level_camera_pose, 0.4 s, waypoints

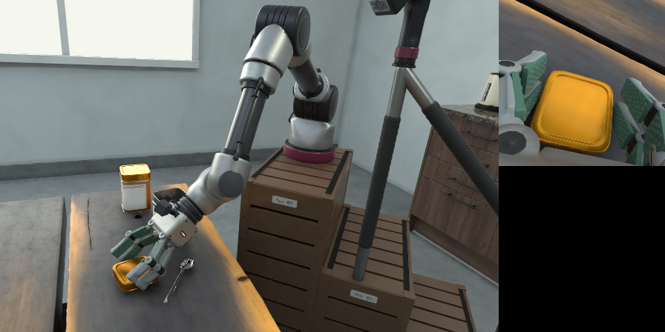R -207 462 609, -66 58 -49, -60 -1 80, 81. Camera 495, 3 35 94, 100 -7 0
R448616402434558451440499580081

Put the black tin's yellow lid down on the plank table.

R448617402435558451440500580098
